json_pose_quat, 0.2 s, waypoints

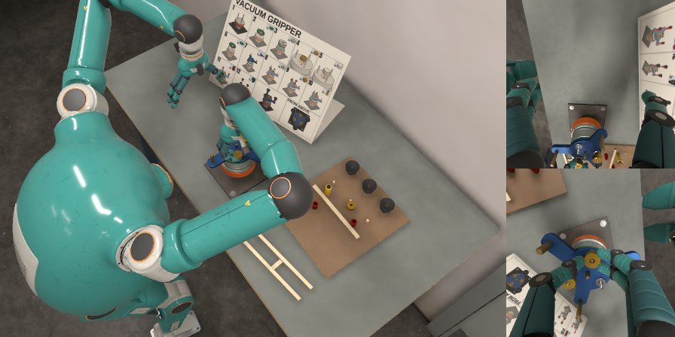R 386 -25 150, 0 0 -100, -99 15 0, 17, tips 0 -17 145, 12 17 146, -12 17 146. L 384 218 164, -1 0 -100, 100 9 -1, 126, tips 0 84 140, 12 -83 141, -12 -83 141. Base. Camera 63 -672 1284, 25 44 -86, 87 -50 0
{"right": {"position": [0.386, -0.025, 0.150], "rotation": [0.000, 0.651, -0.759, 0.000], "gripper": 0.017, "thumb": [0.000, -0.017, 0.145], "index": [0.012, 0.017, 0.146], "middle": [-0.012, 0.017, 0.146]}, "left": {"position": [0.384, 0.218, 0.164], "rotation": [0.004, -0.676, -0.737, 0.003], "gripper": 0.126, "thumb": [0.000, 0.084, 0.140], "index": [0.012, -0.083, 0.141], "middle": [-0.012, -0.083, 0.141]}, "base": [0.000, 0.000, 0.000]}

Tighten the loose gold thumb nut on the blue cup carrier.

{"right": {"position": [0.385, -0.026, 0.150], "rotation": [0.000, 0.463, -0.886, 0.000], "gripper": 0.002, "thumb": [0.000, -0.006, 0.141], "index": [0.012, 0.010, 0.144], "middle": [-0.012, 0.009, 0.143]}, "left": {"thumb": [0.000, 0.084, 0.141], "index": [0.012, -0.082, 0.142], "middle": [-0.012, -0.083, 0.142]}}
